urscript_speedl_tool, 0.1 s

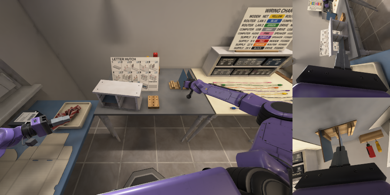R 328 532 637, -4 56 82, -100 -9 1, 3. L -437 478 273, 72 31 62, -24 95 -20, 0. Base. Head -10 48. Camera 658, 0 74 67, 100 0 0

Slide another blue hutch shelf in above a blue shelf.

speedl(in_tool([0.083, 0.030, -0.135, -0.25, -0.02, 0.46]), a=5) # right
rq_move(254) # right
speedl(in_tool([0.000, 0.000, 0.000, 0.00, 0.00, 0.00]), a=5) # left
rq_move(254) # left
set_base([0.000, 0.000, 0.00])
set_head([0.00, 0.00])
